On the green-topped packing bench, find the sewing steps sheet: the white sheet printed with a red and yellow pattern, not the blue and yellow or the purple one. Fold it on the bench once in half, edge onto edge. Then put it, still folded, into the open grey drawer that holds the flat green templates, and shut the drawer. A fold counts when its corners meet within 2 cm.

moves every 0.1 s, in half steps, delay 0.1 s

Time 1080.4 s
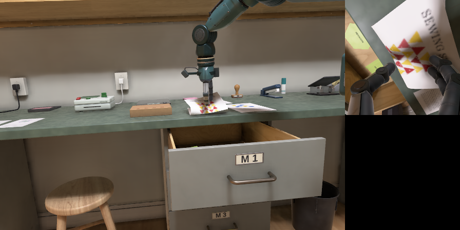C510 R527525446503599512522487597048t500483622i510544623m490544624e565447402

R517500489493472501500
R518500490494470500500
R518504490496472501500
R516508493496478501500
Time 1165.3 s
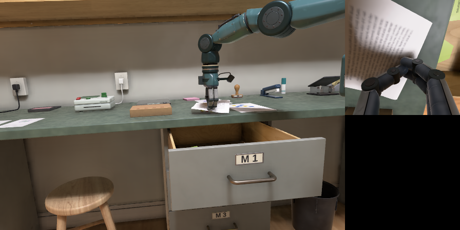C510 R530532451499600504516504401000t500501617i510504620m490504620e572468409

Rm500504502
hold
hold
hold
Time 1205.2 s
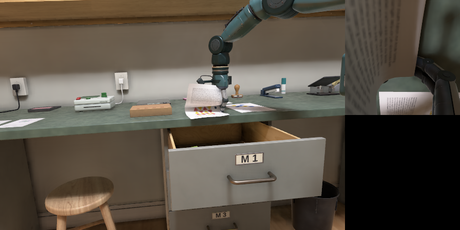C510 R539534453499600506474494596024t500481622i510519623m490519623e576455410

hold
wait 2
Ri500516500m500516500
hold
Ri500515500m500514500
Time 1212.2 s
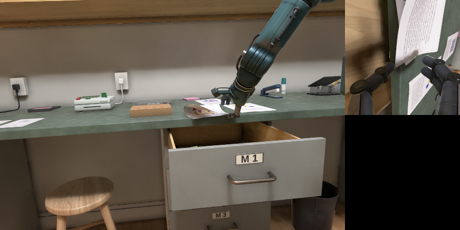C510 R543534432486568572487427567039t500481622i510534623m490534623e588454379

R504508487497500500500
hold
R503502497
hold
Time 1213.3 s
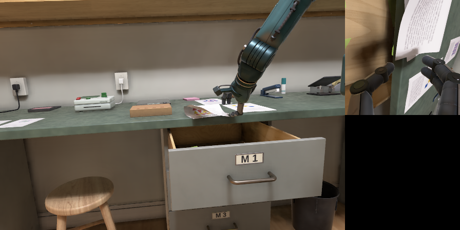C510 R544529431487575565471434570039t500481622i510534623m490534623e589444381

R511458514489448466500
R507476510497440475500
R507486510500438477500
R506488511500438477500
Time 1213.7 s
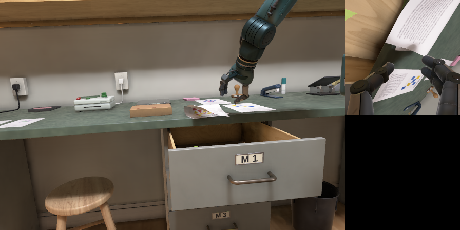C510 R545522433482582555435449556039t500481622i510534623m490534623e593435385

R504490513500436477500
R504492513500438480500
R504494510500450483500
R506498506500462486500
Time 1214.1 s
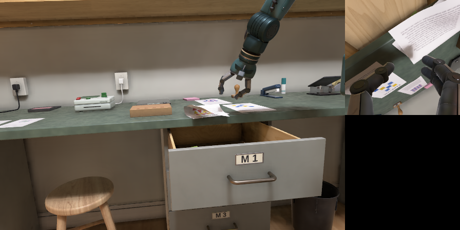C510 R546519436473586543409462518039t500481622i510534623m490534623e595429390

R504500504500468489500
R503500503501468490500e476476507
R504502504503468492500
R506502506506470494500e517502506
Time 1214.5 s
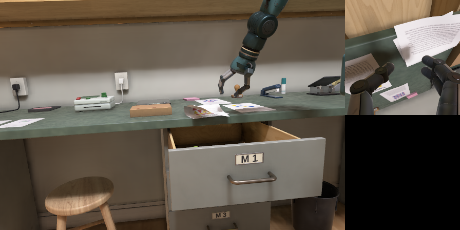C510 R546518438470589535405470493039t500481622i510534623m490534623e591424394

R508502506506470494500
R508502503507462496500
R507502504513452499500
R504504507518442501500
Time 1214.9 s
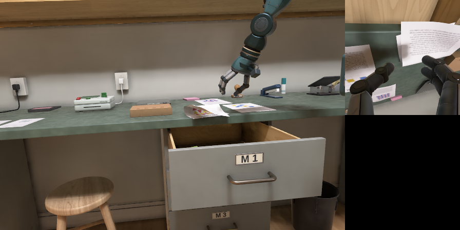C510 R547518440465588532408475469039t500481622i510534623m490534623e596427395

R506504509520438503500
R506504509520436503500
R504506510520434503500
R504506510521434504500
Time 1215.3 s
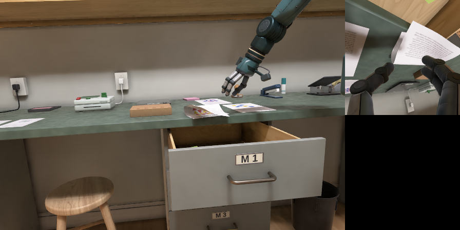C510 R548519442452584526432483429039t500481622i510534623m490534623e609439395

R506508511521436507500
R507510513521440510500
R508510511518452513500
R506510511514462514500
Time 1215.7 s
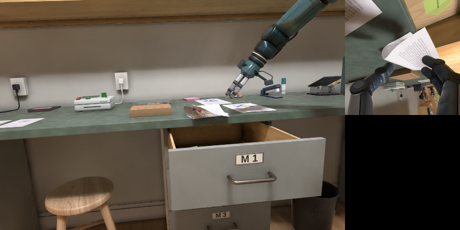C510 R548520444439578512473494404039t500481622i510534623m490534623e615451397

R503512511513468516500
R504514510511470514500
R506512509511472514500
R506510509510476513500
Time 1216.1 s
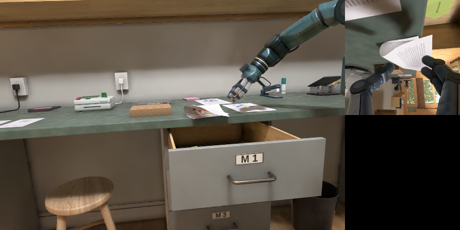C510 R549522446429571501500502400039t500481622i510534623m490534623e620469399

R503506503507486507500
Re504524501
R501498499
hold
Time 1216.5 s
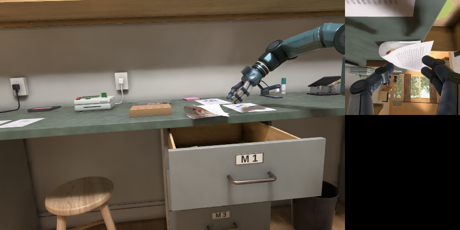C510 R549524447426567496511507401039t500481622i510534623m490534623e621485400

Rt500506500i500492500m500492500
hold
hold
hold
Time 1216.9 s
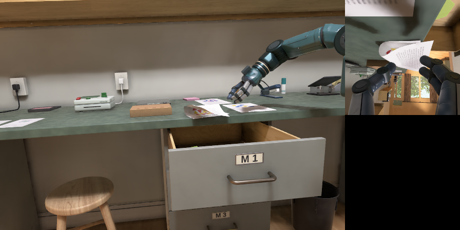C510 R549524447426567497511507401030t500485622i510529623m490529623e622485400

hold
hold
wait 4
R500494494494514494500
R500488489490528487500
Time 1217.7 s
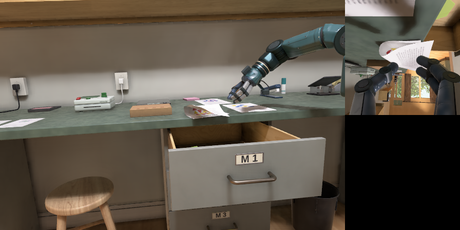C510 R549524447426567497510507401026t500487622i510527623m490527623e622485400

R499484479485540482500
R494482475482552479500
R493484476479558482500
R494490480477560489500
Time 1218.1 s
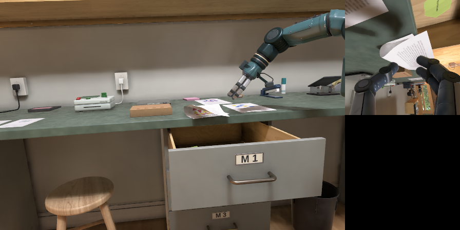C510 R548520443438578512476495403025t500487622i510527623m490526623e619479392

R497494483479560493500
R497496483479562496500
R496508482479562498500
R493508482479562498500
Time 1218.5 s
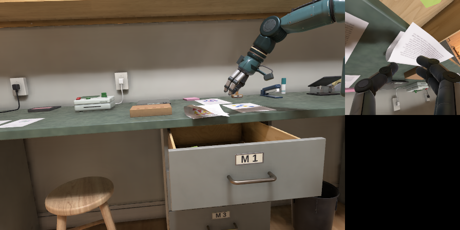C510 R547517440450583525435483426025t500487622i510527623m490526623e616471385

R493508482479562498500
R493508479480562500500
R493510479483562503500
R493512479487562507500e479460487
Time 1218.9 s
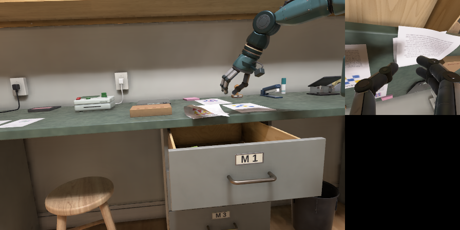C510 R546517436464588532409475467025t500487622i510527623m490526623e611467381

R493516479493562516500e485474476
R492516477498562521500
R493512476503562523500e490492462
R492510475504562524500e485464470
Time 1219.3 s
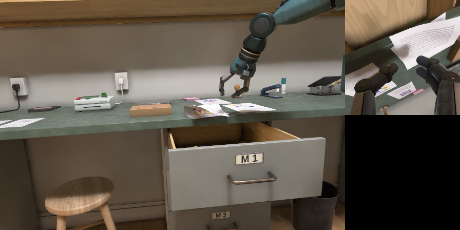C510 R544519432471585544408463513025t500487622i510527623m490526623e608464376

R489510474503562525500e477464480
R489510474503562525500e475480483
R489512477504562524500e472500486
R489514480506560525500e473512487
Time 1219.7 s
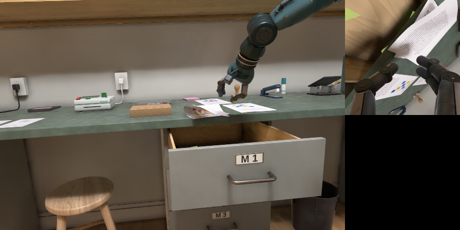C510 R541521427480579557432447550025t500487622i510527623m490526623e603459370

R485522479513552533500e473510484
R479532476521544541500e472512480
R475536480525536543500e470528481
R476536490525530540500e475544486
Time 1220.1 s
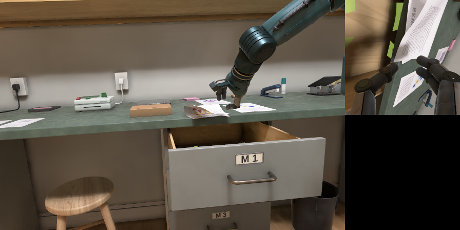C510 R537526422485567572470427561025t500487622i510527623m490526623e597463367

R482532507515518527500e477534503
R490526518e483512517
R494514514e489498514
hold
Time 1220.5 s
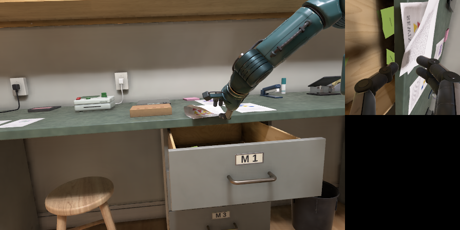C510 R533532424483557580488418556025t500487622i510526623m490526623e591471368

hold
hold
R501506501503500500500
R500510506
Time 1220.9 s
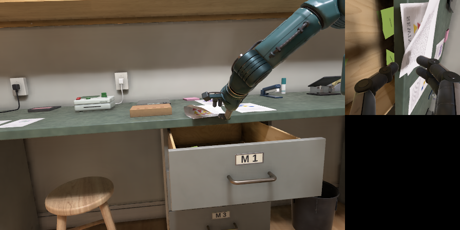C510 R533532425483557580488418556025t500487622i510526623m490526623e591471368

R499514510504500501500
R496514513
R496512516504500501500
R496506518
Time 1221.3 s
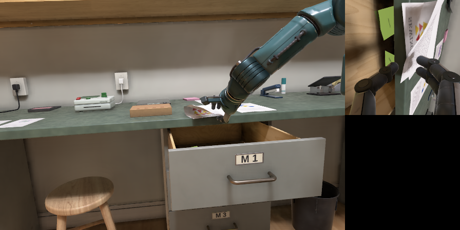C510 R532535427483555582488416554025t500487622i510526623m490526623e590474370

R497500520
R497496520
R497490511
R499484507
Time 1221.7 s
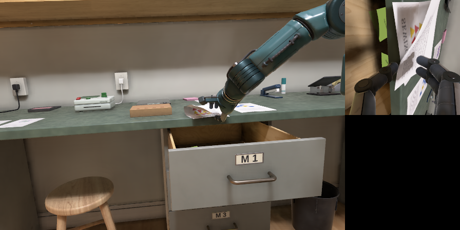C510 R531535432483554582489416553025t500487622i510526623m490526623e589476372

R500486508
R500492514
R499496518
R497500520
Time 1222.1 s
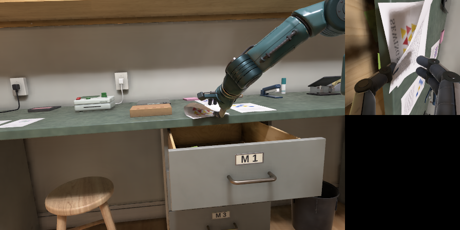C510 R531532434483554582489416553025t500487622i510526623m490526623e589474374

R499502516
R501502510
R501502504
hold
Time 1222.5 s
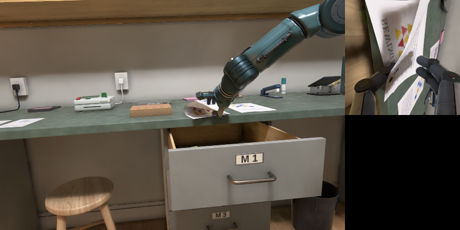C510 R530532438483554582489416553025t500487622i510526623m490526623e588475376

hold
R501504499499500499500
R501506499497500500500
R501506499
hold
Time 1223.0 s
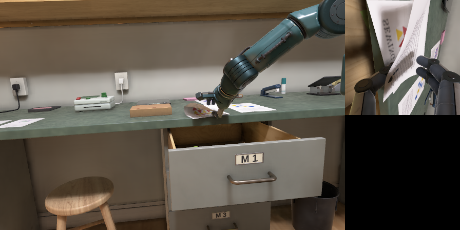C510 R530533438483555582488417554025t500487622i510526623m490526623e588475377

R501502499499500499500
hold
hold
hold
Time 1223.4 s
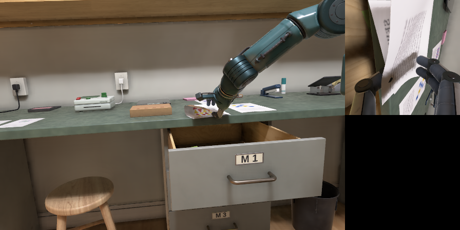C510 R530533437483556581488417555025t500487622i510526623m490526623e588475377

Ri500493500m500493500
Ri500488501m500488501
Ri500488501m500488501
Ri500487500m500488500
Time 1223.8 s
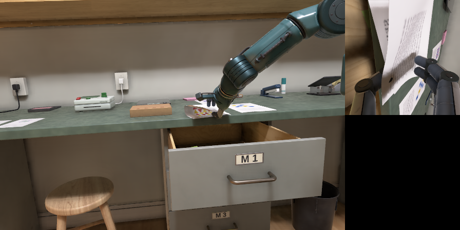C510 R530533437483556581488417555020t500487622i510522624m490522624e588475377

Rm500489499
hold
Ri500497499
hold
